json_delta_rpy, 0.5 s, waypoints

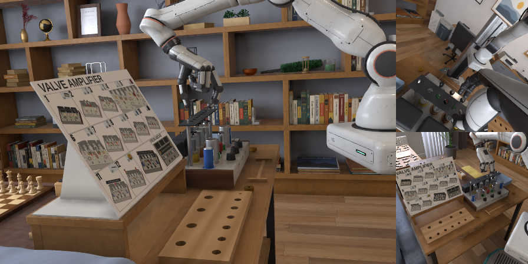R 555 -265 1016, 4 0 -100, -94 34 -3, 57, tips 21 28 177, 33 106 178, 9 106 178, -14 58 90, -31 56 82. Base. Camera 699 1028 1178, -10 -97 -20, -99 12 -6

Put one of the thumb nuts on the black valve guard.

{"arm": {"position": {"x": -0.5, "y": -1.0, "z": 3.8}, "rotation": {"roll": 0.0, "pitch": 0.2, "yaw": 0.0}, "grip": 0.41, "thumb": {"thumb_x": -0.1, "thumb_y": -0.3, "thumb_z": 0.1}, "middle": {"middle_x": 0.0, "middle_y": -1.0, "middle_z": 0.3}, "ring": {"ring_x": 0.0, "ring_y": -1.1, "ring_z": 3.3}, "little": {"little_x": 0.7, "little_y": -0.5, "little_z": 2.3}}}
